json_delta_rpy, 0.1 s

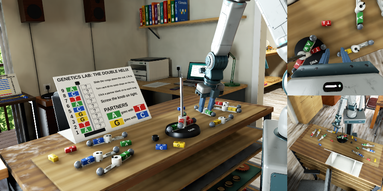R 401 -253 90, 24 -21 -95, -67 -74 -1, 36. Camera 182 803 401, 43 -88 -22, -90 -43 -6

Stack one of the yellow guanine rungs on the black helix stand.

{"arm": {"position": {"x": -5.7, "y": -3.2, "z": -3.0}, "rotation": {"roll": 0.5, "pitch": 0.2, "yaw": -9.9}}}
